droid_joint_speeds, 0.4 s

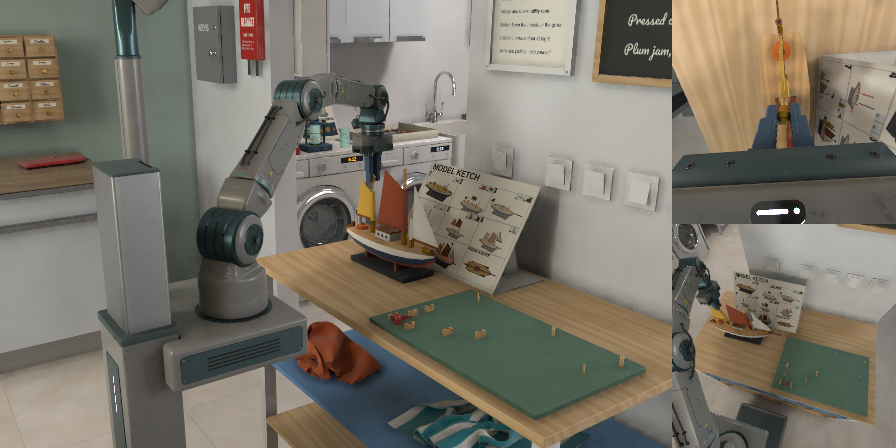R joints -30 43 -7 57 3 81 -67, 631 277 249, 0 -3 -100, 100 2 0, 15. Torso joints 554. Camera -511 -1269 671, 53 80 -28, 84 -55 0

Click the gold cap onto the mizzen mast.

[0.00, -0.02, 0.00, 0.01, 0.00, 0.01, 0.00, 0.73, 0.001]
